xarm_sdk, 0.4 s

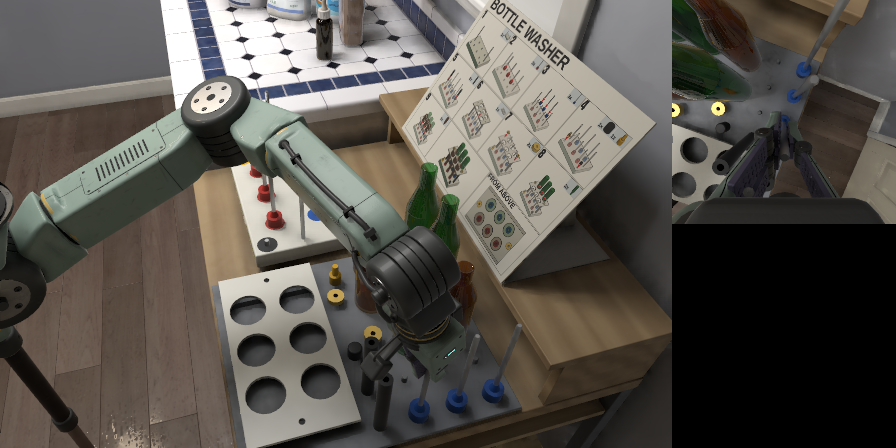R 756 -230 938, 25 9 -96, 35 -94 0, 6. Base. Camera 526 -566 1582, 20 68 -70, 96 -27 1
arm.set_servo_cartesian([756.5, -229.6, 938.2, 180.0, -15.7, 20.4])
arm.set_gripper_position(46)
base.move(0.0, 0.0, 0.0)

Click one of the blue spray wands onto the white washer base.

arm.set_servo_cartesian([757.2, -231.6, 961.9, 180.0, -15.7, 20.4])
arm.set_gripper_position(0)
base.move(0.1, 0.0, 0.0)
